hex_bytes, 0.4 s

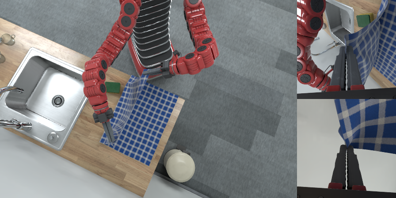R -169 856 -27, 25 40 -88, 96 0 27, 2. L -13 872 286, -85 52 -2, 51 83 -22, 2. Camera 1138, 0 98 18, 100 0 0

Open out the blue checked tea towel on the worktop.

80181280C800800800FFF7FD80A7F2800800800FFF
